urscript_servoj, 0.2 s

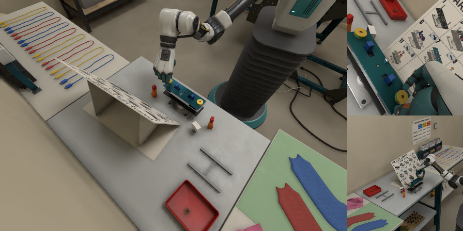R joints 53 30 79 37 -93 -14, 621 -418 111, -2 1 -100, 98 20 -2, 18, tips 15 23 124, 15 69 125, 7 44 69, -10 41 61, -22 40 55. Torso joints 249. Base. Camera 1043 -207 630, -46 -20 -87, -43 90 2
servoj([0.9311, 0.5287, 1.3865, 0.6477, -1.6201, -0.2467])
rq_move(208)
set_thumb([0.015, 0.023, 0.124])
set_index([0.015, 0.069, 0.125])
set_middle([0.007, 0.044, 0.069])
set_ring([-0.010, 0.041, 0.061])
set_little([-0.022, 0.040, 0.055])
set_torso([0.249])
set_base([0.000, 0.000, 0.0000])

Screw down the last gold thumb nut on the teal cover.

servoj([1.0637, 0.5613, 1.1568, 0.8898, -1.6973, -0.7108])
rq_move(224)
set_thumb([0.015, 0.028, 0.124])
set_index([0.015, 0.065, 0.125])
set_middle([0.007, 0.044, 0.075])
set_ring([-0.009, 0.040, 0.066])
set_little([-0.021, 0.039, 0.059])
